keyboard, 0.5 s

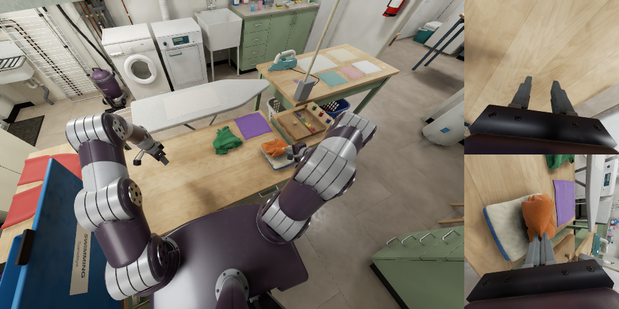R 313 710 502, -30 68 67, -28 -73 62, 5. L -368 701 430, 6 100 8, -81 0 59, 40. Base. Camera 1643, 0 83 55, 100 0 0

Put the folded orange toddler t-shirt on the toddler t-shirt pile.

R> d7 f28 s17 i1 x3
